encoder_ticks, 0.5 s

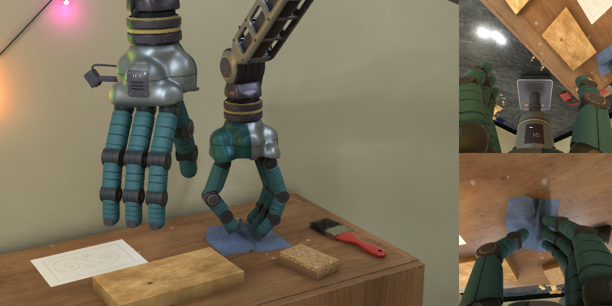R joints -8 63 -51 80 35 47 104, 751 -446 43, 0 1 -100, -83 -55 -1, 33, tips 0 -32 232, 37 29 235, 0 29 234, -37 29 235. L joints -26 47 -12 79 -12 60 114, 757 -8 273, 0 0 -100, 0 -100 0, 202, tips 0 120 232, 37 -117 234, 0 -117 234, -37 -117 234. Torso joints 135. Camera 294 1078 677, 29 -91 -29, -95 -30 -3
1953,2762,1469,2956,2452,2584,3231,33,0,-32,232,37,29,235,0,29,234,-37,29,235,1754,2587,1914,2951,1910,2735,3344,202,0,120,232,37,-117,234,0,-117,234,-37,-117,234,135

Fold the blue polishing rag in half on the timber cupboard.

1958,2772,1471,2950,2453,2576,3233,33,0,-33,232,37,30,234,0,30,234,-37,29,234,1754,2587,1914,2951,1910,2735,3344,202,0,120,232,37,-117,234,0,-117,234,-37,-117,234,134
